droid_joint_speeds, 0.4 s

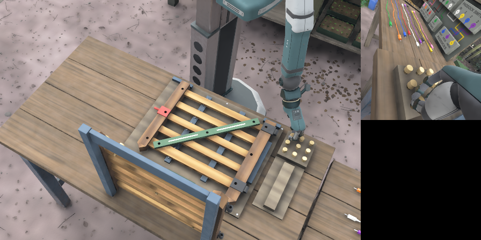R joints 30 57 108 -22 0, 542 -257 52, 0 0 -100, 87 -50 0, 0, tips 21 46 120, 24 57 124, 0 59 124. Torso joints 797. Base. Camera 787 -1114 1397, -38 37 -85, 70 72 0

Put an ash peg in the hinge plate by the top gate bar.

[0.01, -0.10, 0.06, 0.04, -0.01, 1.00, -0.006, -0.051, 0.027, 0.004, 0.026, 0.012, 0.002, 0.026, 0.015, 0.000, 0.000, 0.000, 0.000]
